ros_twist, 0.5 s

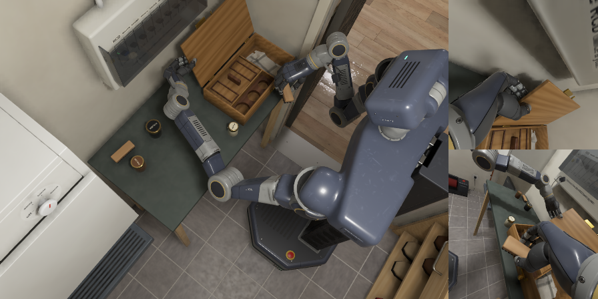R 356 -149 1016, 6 17 -98, 61 77 17, 29, tips 15 23 124, 21 67 125, 4 67 125, -13 66 122, -28 63 109. L 700 -13 1045, 1 -99 -13, -91 -6 41, 21, tips 15 -29 125, 21 -65 125, 4 -65 125, -13 -66 122, -27 -67 109. Base. Camera 156 540 2120, 20 -31 -93, -79 -61 3

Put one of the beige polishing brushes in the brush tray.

right_twist: {linear: {x: 0.048, y: 0.016, z: -0.002}, angular: {x: -0.02, y: 0.01, z: 0.16}}
right_gripper: {position: 0.014}
right_thumb: {thumb_x: 0.000, thumb_y: 0.000, thumb_z: 0.000}
right_index: {index_x: 0.000, index_y: 0.000, index_z: 0.000}
right_middle: {middle_x: 0.000, middle_y: 0.000, middle_z: 0.000}
right_ring: {ring_x: 0.000, ring_y: 0.000, ring_z: 0.000}
right_little: {little_x: 0.000, little_y: 0.000, little_z: 0.000}
left_twist: {linear: {x: -0.001, y: 0.103, z: -0.003}, angular: {x: 0.11, y: -0.03, z: -0.03}}
left_gripper: {position: 0.048}
left_thumb: {thumb_x: 0.000, thumb_y: 0.026, thumb_z: 0.000}
left_index: {index_x: 0.000, index_y: -0.028, index_z: 0.000}
left_middle: {middle_x: 0.000, middle_y: -0.029, middle_z: 0.000}
left_ring: {ring_x: 0.000, ring_y: -0.026, ring_z: 0.000}
left_little: {little_x: 0.000, little_y: -0.027, little_z: 0.000}
cmd_vel: {linear: {x: 0.000, y: 0.000}, angular: {z: 0.000}}
